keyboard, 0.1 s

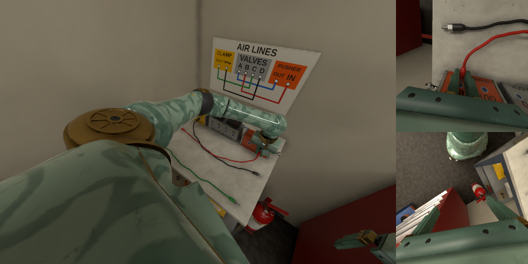R 364 401 -17, 0 100 0, -52 0 85, 110. L 303 531 390, 8 99 10, -77 0 63, 13. Base. Head 59 45. Camera 586, 0 70 71, 100 0 0

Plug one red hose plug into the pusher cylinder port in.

L> d1 w2 x13
